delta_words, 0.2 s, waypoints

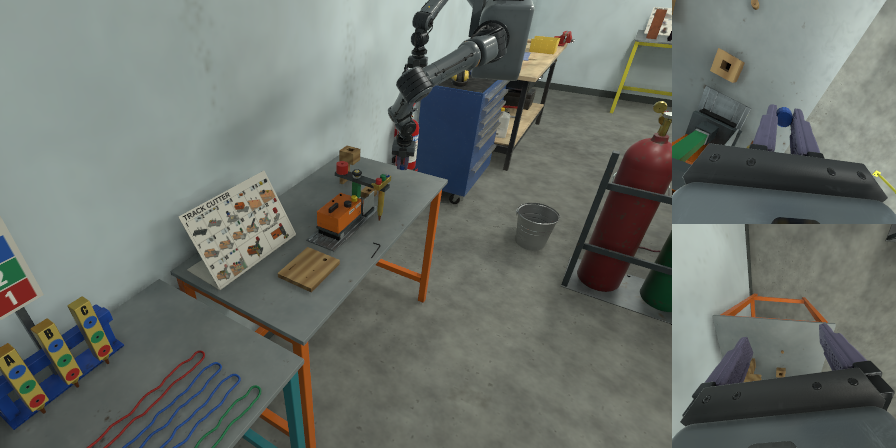R 399 655 2213, 0 100 0, 95 0 -31, 94. L 284 876 1713, 3 98 19, 97 1 -24, 22. Base. Camera 1079, -1 57 82, 100 1 0

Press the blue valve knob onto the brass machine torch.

R right 0 tipaway 0 L left 26 up 29 near 40 tipaway 0 close 22 B500500500
